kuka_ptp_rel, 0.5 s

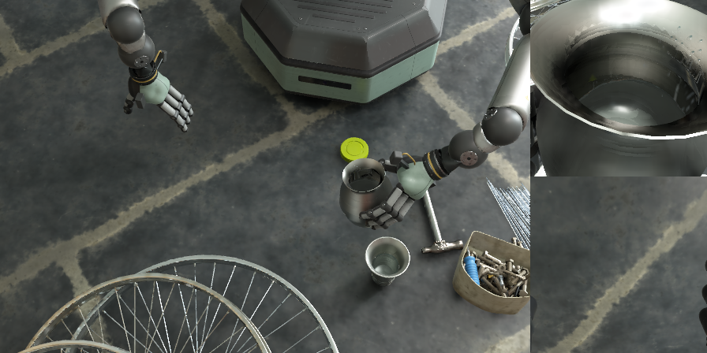R joints 86 55 -102 94 -75 -3 38, 520 -354 226, 0 0 -100, 0 100 0, 126, tips 0 -75 145, 23 74 147, 0 74 147, -23 74 147. L joints 43 43 -42 76 -58 10 114, 650 173 254, 32 -75 -58, -95 -29 -14, 111, tips 0 68 144, 23 -55 147, 0 -61 147, -23 -57 147. Torso joints 119. Camera 1377 206 1587, -47 -17 -86, -25 97 -6

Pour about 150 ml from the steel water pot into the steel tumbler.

L: PTP_REL {A1 -4.11, A2 -3.54, A3 1.20, A4 10.83, A5 -1.77, A6 -1.81, A7 7.32}
L: GRIP(96.0)
L: SET_middle({middle_x 0.0, middle_y 1.9, middle_z 0.0})
